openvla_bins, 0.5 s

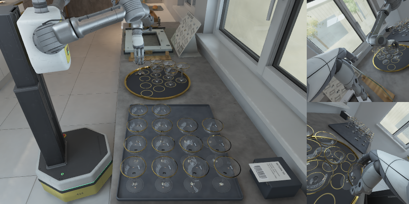R -81 -274 1344, -1 82 57, 7 57 -82, 75, tips 11 6 134, 25 96 136, 6 100 136, -11 98 131. L -227 -666 1485, 28 85 45, -87 3 48, 104, tips 9 10 133, 25 -112 135, 6 -113 135, -11 -113 131. Base. Camera 704, 0 -81 -58

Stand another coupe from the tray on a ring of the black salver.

141 137 137 127 132 130 149 128 128 128 128 128 128 128 128 128 128 128 128 128 128 128 128 128 128 255 128 128 128 128 128 128 128 128 128 128 128 128 128 128 128
